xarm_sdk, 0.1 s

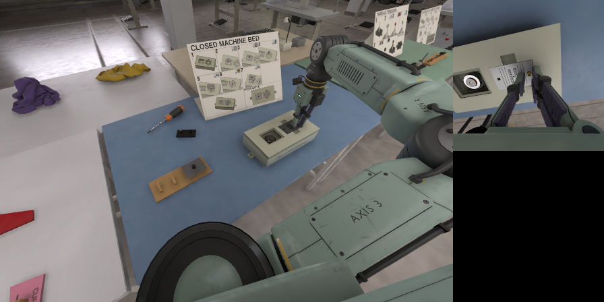R 639 -396 79, 0 0 -100, 13 -99 0, 13. Base. Head -13 51. Camera 230 -17 492, 62 -15 -77, -23 -97 0
arm.set_servo_cartesian([639.2, -395.7, 78.5, -179.9, -0.1, 7.3])
arm.set_gripper_position(94)
base.move(0.0, 0.0, 0.0)
head.move(-13.5, 50.7)

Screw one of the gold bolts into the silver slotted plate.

arm.set_servo_cartesian([639.0, -396.7, 77.6, -179.9, -0.1, 10.8])
arm.set_gripper_position(161)
base.move(0.1, 0.1, 0.0)
head.move(-13.4, 50.7)
